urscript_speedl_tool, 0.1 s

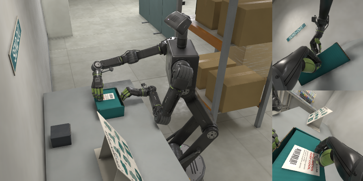R -248 1017 1557, 8 96 -26, 6 -26 -96, 15, tips 12 32 124, 21 62 126, 4 62 125, -13 62 122, -27 65 110. L -115 1065 1618, -79 57 -21, 55 82 17, 0, tips 15 -43 124, 21 -51 126, 4 -48 124, -13 -51 122, -28 -53 109. Base. Camera 1119, -1 53 85, 100 1 0

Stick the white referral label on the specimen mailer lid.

speedl(in_tool([0.077, -0.021, 0.000, 0.00, 0.00, 0.00]), a=5) # right
rq_move(182) # right
set_thumb([0.000, 0.000, 0.000]) # right
set_index([0.000, 0.000, 0.000]) # right
set_middle([0.000, 0.000, 0.000]) # right
set_ring([0.000, 0.000, 0.000]) # right
set_little([0.000, 0.000, 0.000]) # right
speedl(in_tool([0.003, 0.000, -0.005, 0.00, 0.00, 0.00]), a=5) # left
rq_move(255) # left
set_thumb([0.000, 0.000, 0.000]) # left
set_index([0.000, 0.000, 0.000]) # left
set_middle([0.000, 0.000, 0.000]) # left
set_ring([0.000, 0.000, 0.000]) # left
set_little([0.000, 0.000, 0.000]) # left
set_base([0.000, 0.000, 0.00])
